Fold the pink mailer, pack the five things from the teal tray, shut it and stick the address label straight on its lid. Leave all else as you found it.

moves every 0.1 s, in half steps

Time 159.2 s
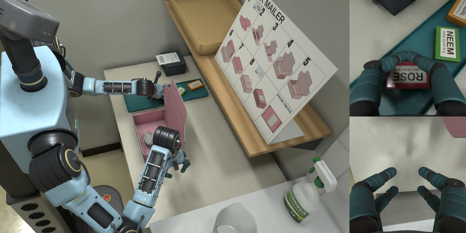C551 R510740381516598507590482539034t518475631i519525631m481525631r481475631e472714312 L495767506530571563590499457000t519503630i519493630m481458631r481543631e400726470

L498498499e502502490
L498490499e502506481
L498476499e503506479
L499452497
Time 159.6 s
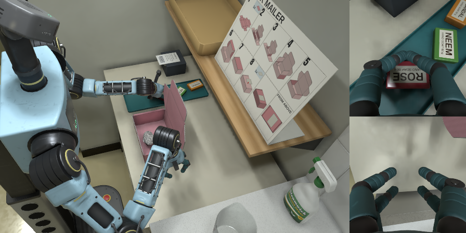C551 R510740381516598507590482539034t518475631i519525631m481525631r481475631e472714312 L495765505530572563590499457000t519503630i519493630m481458631r481543631e400727468

L500428500
L500428500
L499452502
hold
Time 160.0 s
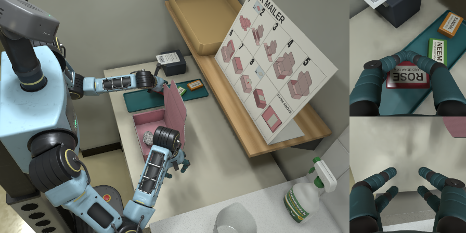C551 R510740381516598507590482539034t518475631i519525631m481525631r481475631e472714312 L495755506530572563590499457000t519503630i519493630m481458631r481543631e401727468

hold
hold
hold
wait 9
L491452496500504500500e497496512
